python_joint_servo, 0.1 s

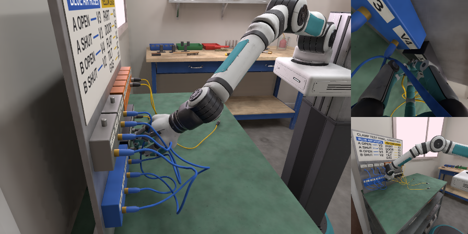R joints -44 69 56 117 -49 -4, 746 423 132, 71 -25 -66, -12 -97 23, 2, tips 0 -7 143, 10 -3 144, 3 5 142, -5 13 145, -11 -9 146. Torso joints 778. Base. Camera 638 1001 520, 1 -90 -45, -100 -1 1
arm.servo_j([-0.763, 1.201, 0.972, 2.046, -0.854, -0.064])
arm.gripper.move(0.002)
arm.move_thumb(0.000, -0.007, 0.143)
arm.move_index(0.010, -0.003, 0.144)
arm.move_middle(0.003, 0.005, 0.142)
arm.move_ring(-0.005, 0.013, 0.145)
arm.move_little(-0.011, -0.009, 0.146)
torso.move(0.778)
base.move(0.000, 0.000, 0.000)

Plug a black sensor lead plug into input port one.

arm.servo_j([-0.761, 1.204, 0.967, 2.047, -0.853, -0.067])
arm.gripper.move(0.000)
arm.move_thumb(0.000, 0.003, 0.136)
arm.move_index(-0.009, 0.003, 0.131)
arm.move_middle(-0.006, -0.008, 0.131)
arm.move_ring(0.005, -0.007, 0.131)
arm.move_little(0.009, 0.004, 0.131)
